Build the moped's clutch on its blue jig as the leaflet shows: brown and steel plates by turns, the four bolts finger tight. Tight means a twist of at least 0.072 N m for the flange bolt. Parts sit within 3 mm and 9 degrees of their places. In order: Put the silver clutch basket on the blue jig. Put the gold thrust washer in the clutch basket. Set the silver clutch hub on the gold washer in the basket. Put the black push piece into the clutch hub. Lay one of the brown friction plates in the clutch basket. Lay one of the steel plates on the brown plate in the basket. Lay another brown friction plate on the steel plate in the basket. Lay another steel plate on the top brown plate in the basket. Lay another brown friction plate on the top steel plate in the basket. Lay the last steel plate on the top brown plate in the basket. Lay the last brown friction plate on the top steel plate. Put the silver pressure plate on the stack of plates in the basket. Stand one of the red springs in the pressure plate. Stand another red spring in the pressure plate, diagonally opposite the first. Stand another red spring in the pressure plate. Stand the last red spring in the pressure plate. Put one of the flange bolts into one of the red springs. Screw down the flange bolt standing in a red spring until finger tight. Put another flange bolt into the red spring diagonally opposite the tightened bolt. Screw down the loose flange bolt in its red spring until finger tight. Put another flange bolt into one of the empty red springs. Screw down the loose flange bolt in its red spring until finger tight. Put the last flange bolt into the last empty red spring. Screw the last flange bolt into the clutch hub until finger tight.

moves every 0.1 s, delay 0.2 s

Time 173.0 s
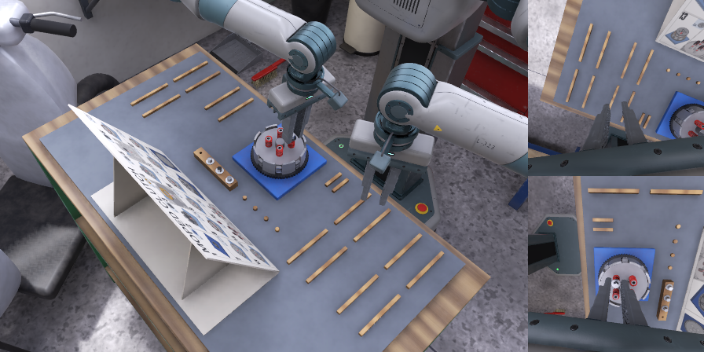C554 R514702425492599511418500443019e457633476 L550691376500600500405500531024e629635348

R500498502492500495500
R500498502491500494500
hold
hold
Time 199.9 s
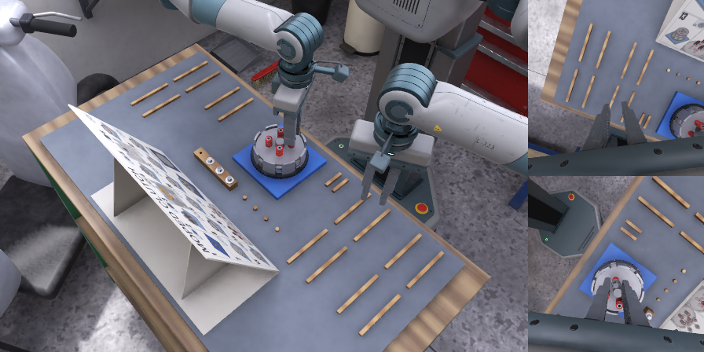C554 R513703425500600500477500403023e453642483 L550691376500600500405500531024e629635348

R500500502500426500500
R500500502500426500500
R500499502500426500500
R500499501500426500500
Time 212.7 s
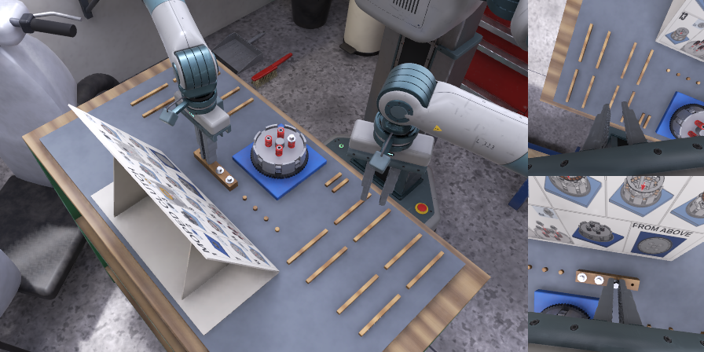C554 R467715421500600500432500574009e442640502 L550691376500600500405500531024e630635348

R524471504500473500500
R534474505500463500500
R538475505501457500500
R541476506501454500500
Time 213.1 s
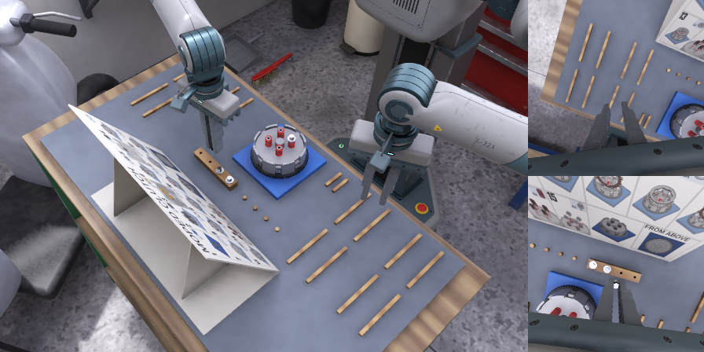C554 R475705422500600500413500550009e442635501 L550691376500600500405500531024e630635348

R542477506501453500500
R542477506500453500500
R541478507500454500500
R538479507500457499500
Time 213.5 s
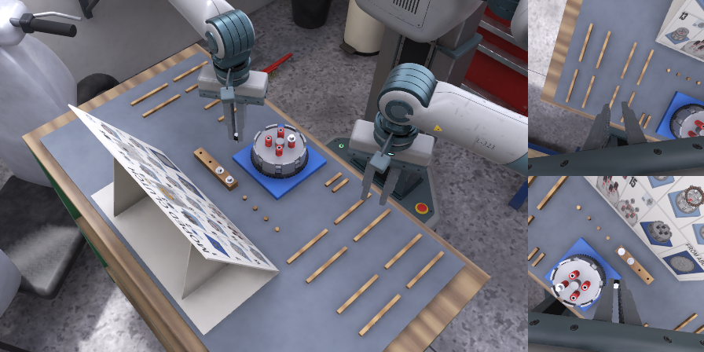C554 R486698423499600500400499506009e444630497 L550691376500600500405500531024e630635348

R534483507501461499500
R526493506501470500500
R519503505500480500500
R511510503500489500500e503503494
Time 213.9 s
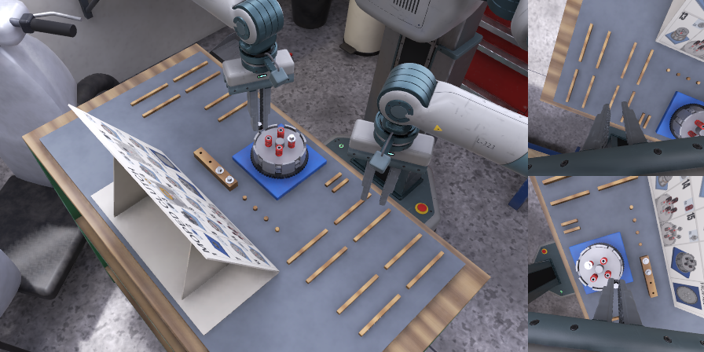C554 R498693425499600500407500462009e446627492 L550691376500600500405500531024e630635348

R505511502e502505497
R502510502
R501509502
hold
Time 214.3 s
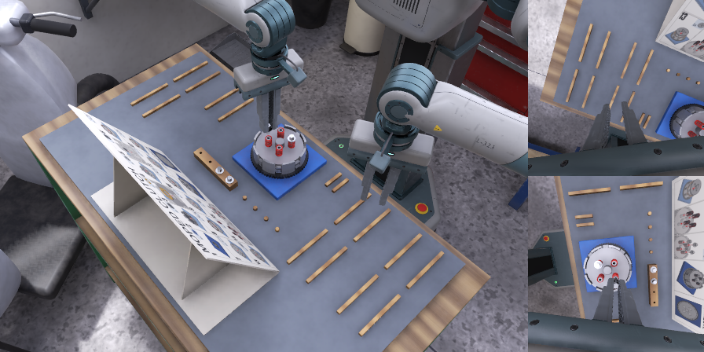C554 R500696425499600500412500453009e447628491 L550691376500600500405500531024e629635348

R500503501
hold
hold
hold
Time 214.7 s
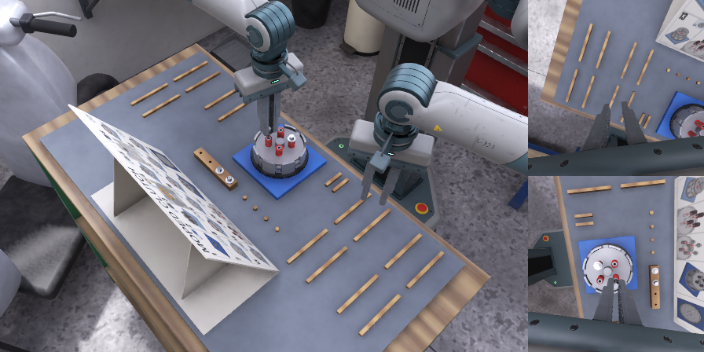C554 R500698425499600500412500453009e447630491 L550691376500600500405500531024e630635348

hold
R501500502
R501501502
R501503501
R500504501
R500505501
R500505501
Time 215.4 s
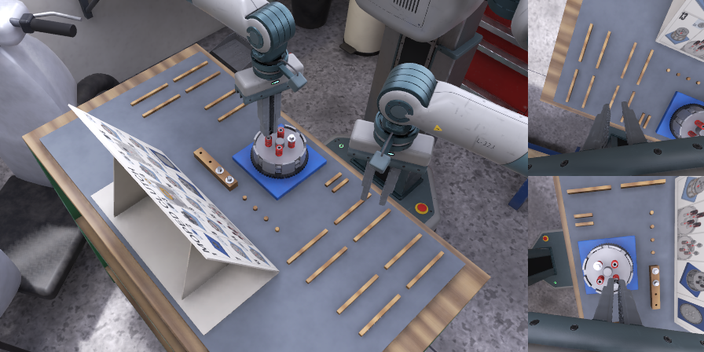C554 R501699425499600500412500453009e447630491 L550691376500600500405500531024e630635348

R500506501
R500506501
R500506501
R500505501
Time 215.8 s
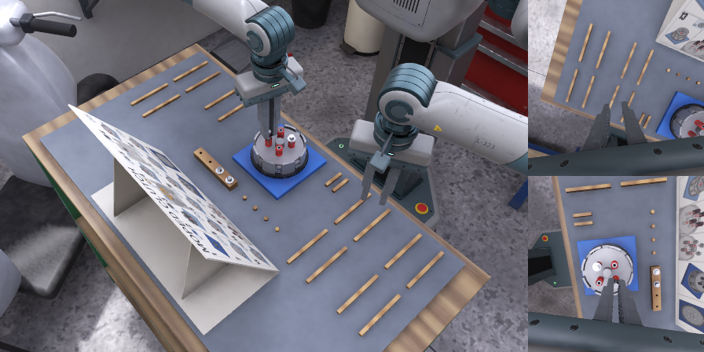C554 R501701425499600500412500453009e447632491 L550691376500600500405500531024e630635348

hold
R500499501
hold
hold
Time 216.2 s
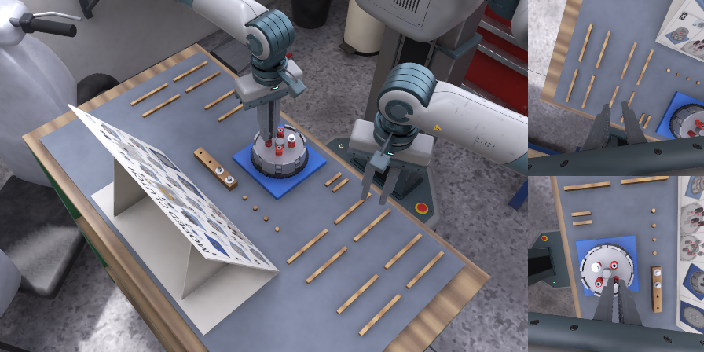C554 R500702425499600500412500453009e447632491 L550691376500600500405500531024e630635348

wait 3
R500499501499523500500
R500499501499547500500
R499499501499566500500
R499499501500572500500
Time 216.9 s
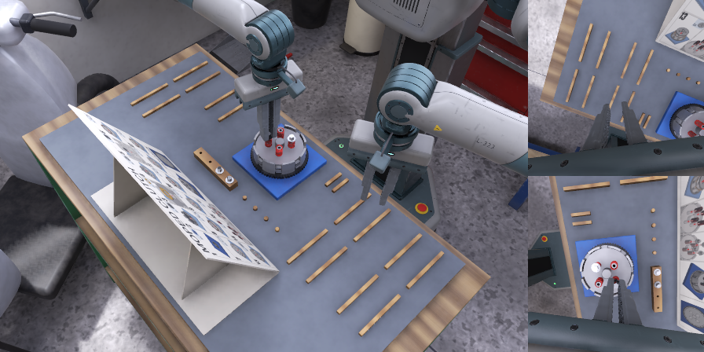C554 R500702425499600500407500464009e447633491 L550691376500600500405500531024e630635348

R499499501500574500500
R500499501500575500500
R500499502499575500500
R500499502499575500500
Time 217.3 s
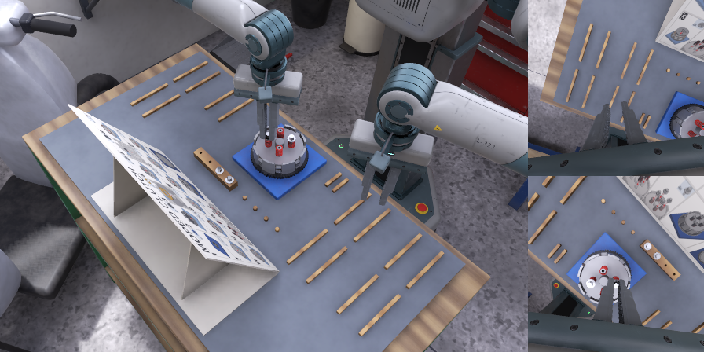C554 R500702425500600501409500541009e447634491 L550691376500600500405500531024e630635348

R500499502499575500500
R500499502500575500500
R500499502500575500500e501503499
R500499502500575500500
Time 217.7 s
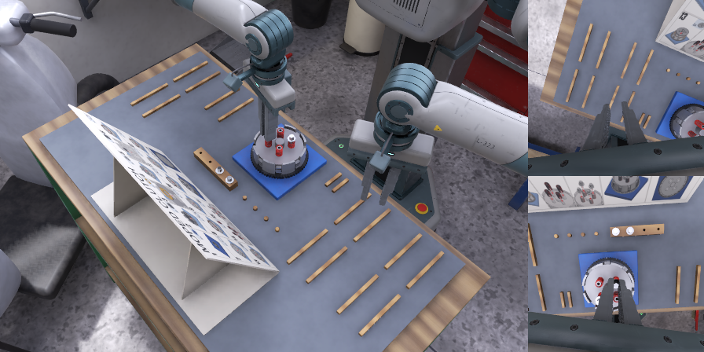C554 R500702425500600500469500595009e447636491 L550691376500600500405500531024e630635348

R500499501500575500500
R500499501499575500500
R500499501499575500500
R500499501499576500500
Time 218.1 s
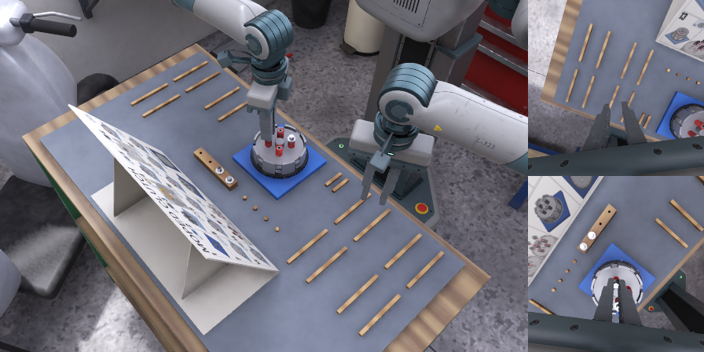C554 R500702425500600500550500587009e447638491 L550691376500600500405500531024e630635348

R500499502500576500500
R501499502500576500500
R501499502500575500500
R500499502500575500500
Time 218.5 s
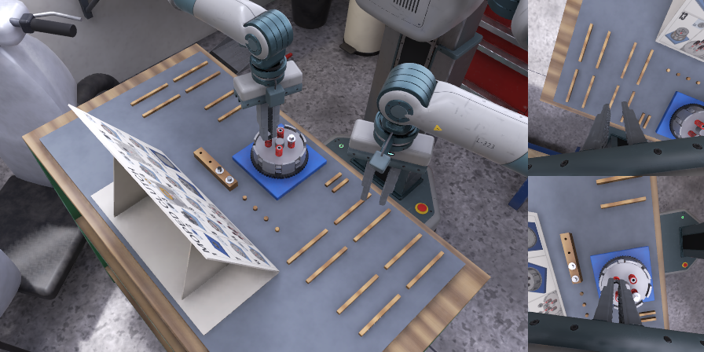C554 R500702425500600500598500520009e447640492 L550691376500600500405500531024e630635348

R500499501500575500500
R500499501500575500500e502505498
R501499501500575501500
R501499501500575501500
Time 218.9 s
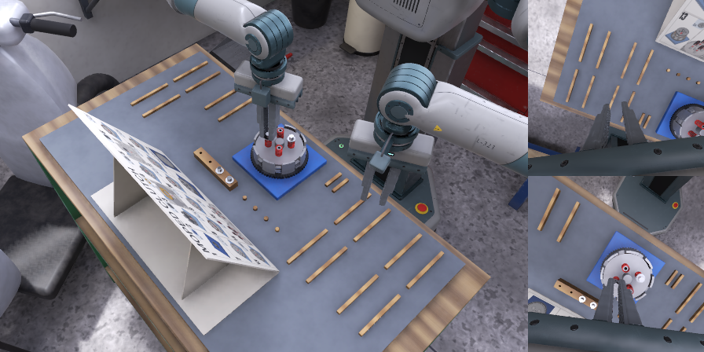C554 R500702425500600500581500441009e448643492 L550691376500600500405500531024e630635348

R501499501500575500500
R501499501499575500500
R501499501499575500500
R500499501500559500500
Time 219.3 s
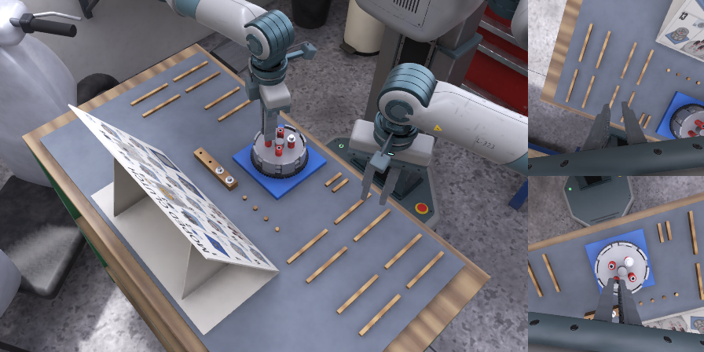C554 R500702425500600500510500401009e448645491 L550691376500600500405500531024e630635348

R500499501500536500500
hold
hold
hold
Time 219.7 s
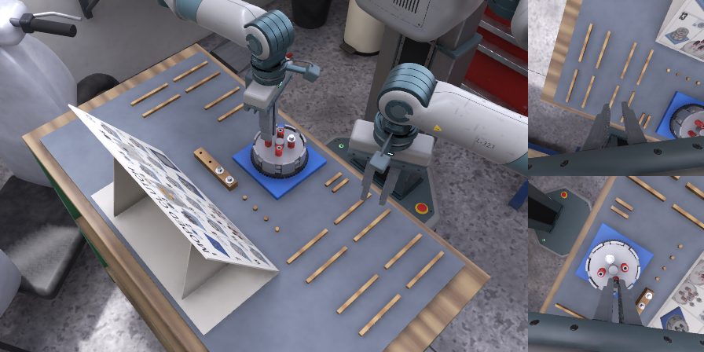C554 R500702425499600500452500413009e449647491 L550691376500600500405500531024e630635348

hold
R501499502500500500514
R501499502500500500510
hold
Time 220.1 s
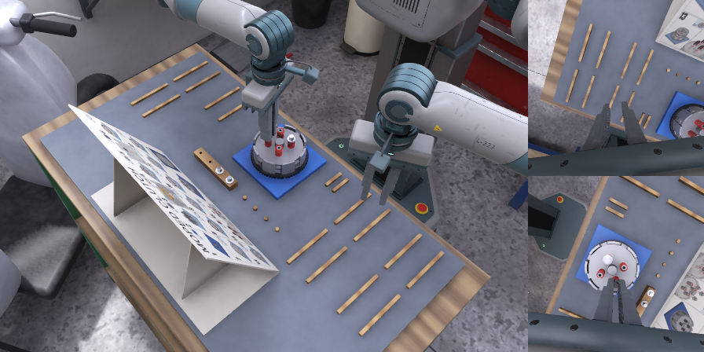C554 R500702425499600500450500414010e449647491 L550691376500600500405500531024e630635348

hold
R500499501500493500500e498490500
R500499501500473500500e497480499
R499499501500451500500
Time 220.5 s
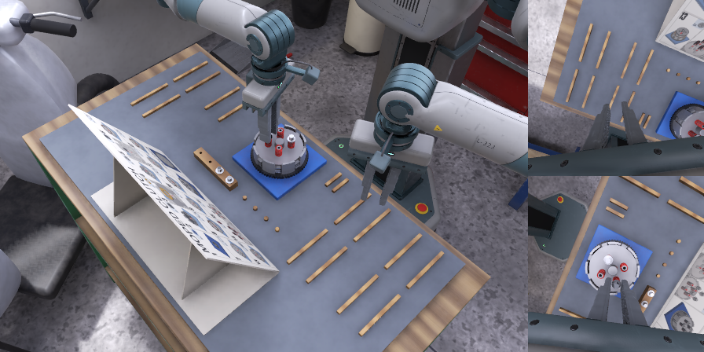C554 R501702425500600500451500413019e449646491 L550691376500600500405500531024e630635348

R500499501500435500500
R500499501500429500500
R500499501500427500500
R500499502500426500500
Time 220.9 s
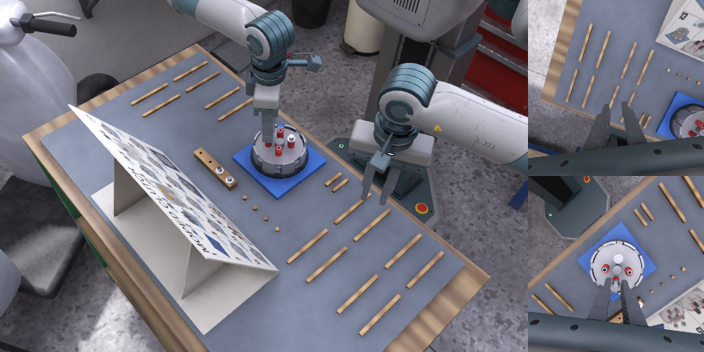C554 R500702425499600500510500400019e448641491 L550691376500600500405500531024e630635348

R500499502500425500500e499491500
R500499502500425499500
R500499501500425499500
R500499501500426500500
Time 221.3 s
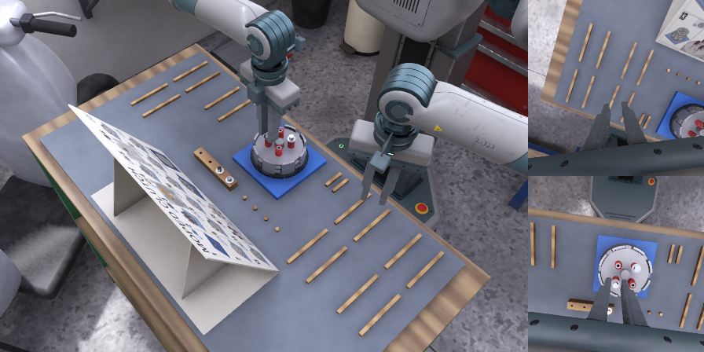C554 R500702425499600500580500440019e447638491 L550691376500600500405500531024e630635348

R500499501500426500500
R500499501500426500500
R500499502500425500500
R500499501500425500500
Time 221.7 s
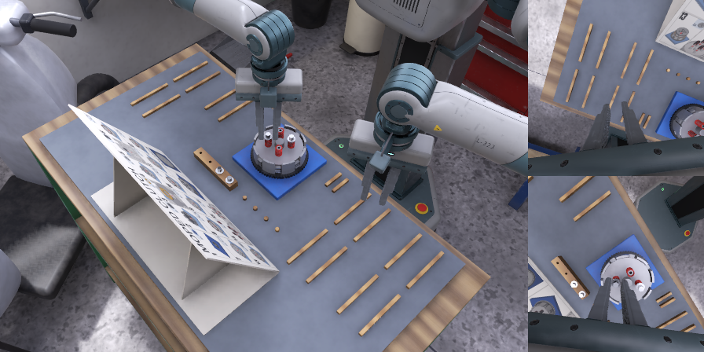C554 R500702425500600500598500518019e447636491 L550691376500600500405500531024e630635348

R500499502500426500500
R500499501500426500500
R500499501500426500500
R500499501500425500500
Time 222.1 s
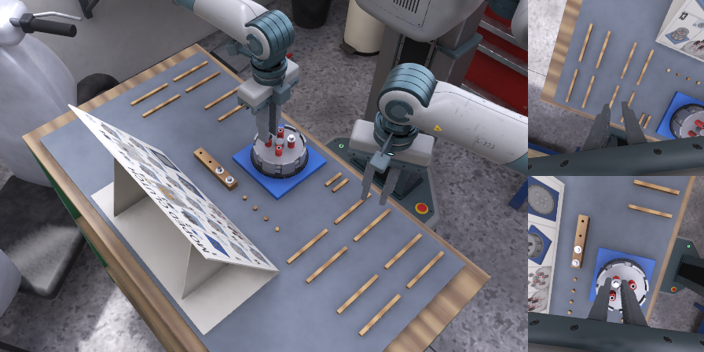C554 R500702425500600500553500585019e447635491 L550691376500600500405500531024e630635348

R500499502500425500500
R500499502501425500500e500493499
R500499502501426500500
R500499501501426500500
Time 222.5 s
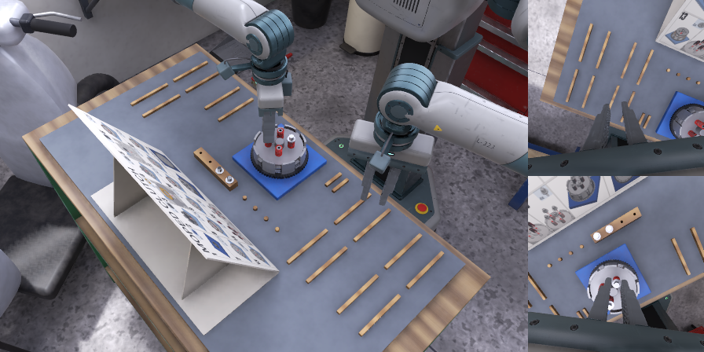C554 R500702425500600500472500596019e447634491 L550691376500600500405500531024e630635348

R501498501500426500500
R500498501500426500500
R500498501500429500500
R500499501500448500500
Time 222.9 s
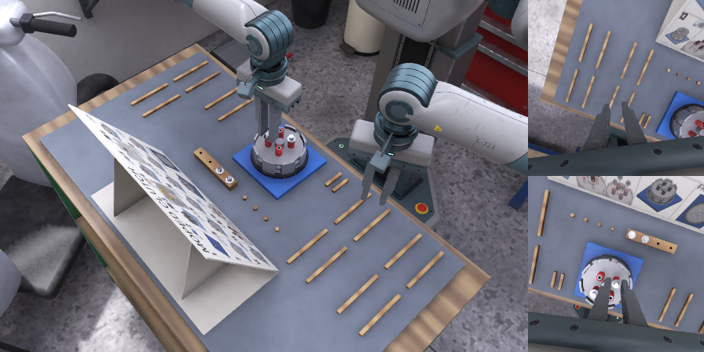C554 R500702425500600500411500545019e447632491 L550691376500600500405500531024e630635348

R500499501500471500481
hold
hold
hold
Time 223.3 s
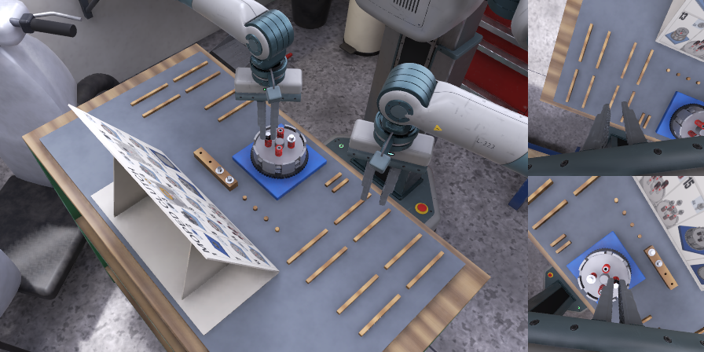C554 R500702425500600500400500502010e447631491 L550691376500600500405500531024e630635348

R500499502500504500500
R500499502500523500500
R500499502500545500500
R500499502500562500500
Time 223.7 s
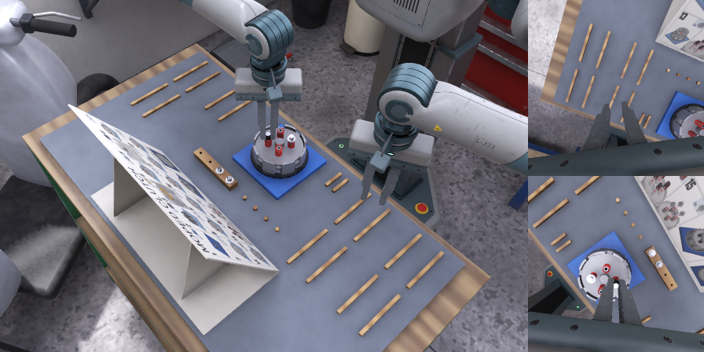C554 R500702425500600500400500507010e447632491 L550691376500600500405500531024e630635348

R500500502500570500500e500501500
R500500501500573500500
R501500501500574500500
R501500502499575500500
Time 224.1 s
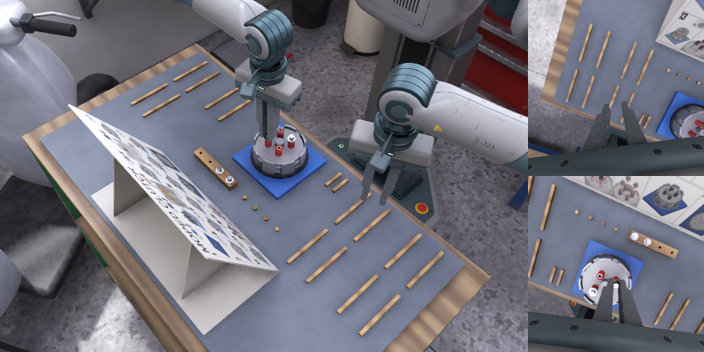C554 R500702425500600501430500571010e447632491 L550691376500600500405500531024e630635348

R501500502499575500500
R501500502499575500500
R501500501500574500500
R501500501500574500500
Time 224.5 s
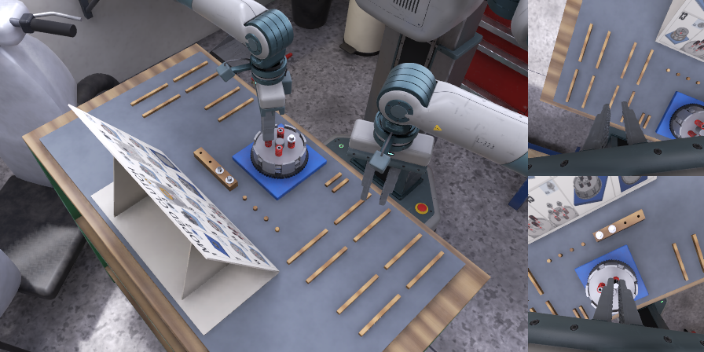C554 R500702425500600500506500600010e447633491 L550691376500600500405500531024e630635348

R501500501499574500500
R501500501499575500500
R501500501499575500500
R501500501499575500500
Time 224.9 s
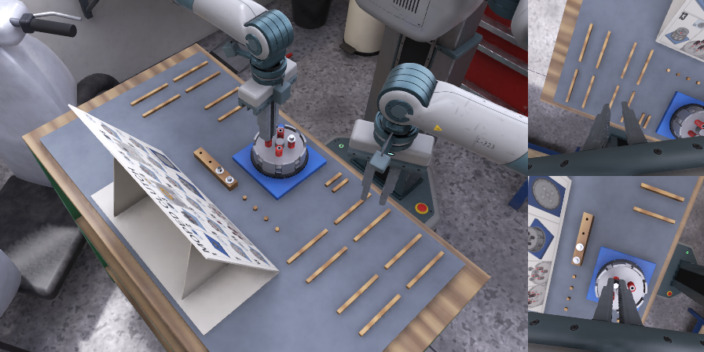C554 R500702425500600500578500563010e447635491 L550691376500600500405500531024e630635348

R501500500499574500500e501503499
R501500500499574500500
R500500500499574500500
R500500500499575500500
